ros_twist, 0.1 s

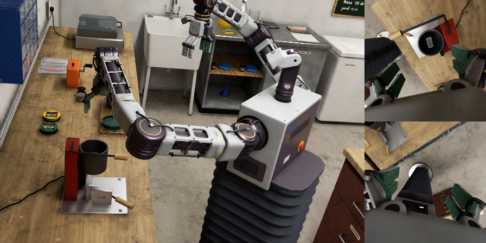R 430 14 615, 0 0 -100, 0 -100 0, 112. L 569 394 408, 0 0 -100, 82 57 0, 112. Camera -470 1454 1231, 47 -74 -49, -79 -59 14

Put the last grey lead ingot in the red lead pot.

finished: true
